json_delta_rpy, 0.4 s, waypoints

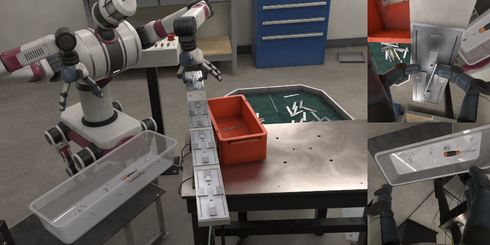R 480 -280 448, 0 0 -100, 0 100 0, 126, tips 0 -75 145, 23 74 147, 0 74 147, -23 74 147. L 692 119 431, 2 12 -99, -64 -76 -10, 22, tips 0 20 127, 23 -95 135, 0 -19 130, -23 -98 132. Camera 1711 -818 1045, -67 56 -50, 68 73 -8

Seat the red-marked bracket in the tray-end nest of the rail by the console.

{"right": {"position": {"x": 0.2, "y": 0.1, "z": 0.0}, "thumb": {"thumb_x": 0.0, "thumb_y": 0.1, "thumb_z": 0.0}, "index": {"index_x": 0.0, "index_y": -0.1, "index_z": 0.0}, "middle": {"middle_x": 0.0, "middle_y": -0.1, "middle_z": 0.0}, "ring": {"ring_x": 0.0, "ring_y": -0.1, "ring_z": 0.0}}, "left": {"position": {"x": 0.1, "y": 0.2, "z": -1.1}, "rotation": {"roll": 0.1, "pitch": 0.0, "yaw": 0.0}, "grip": 0.22, "thumb": {"thumb_x": 0.0, "thumb_y": 3.3, "thumb_z": 1.8}, "index": {"index_x": 0.0, "index_y": -7.0, "index_z": -5.8}, "middle": {"middle_x": 0.0, "middle_y": -2.3, "middle_z": 0.1}, "ring": {"ring_x": 0.0, "ring_y": -3.8, "ring_z": -3.1}}}
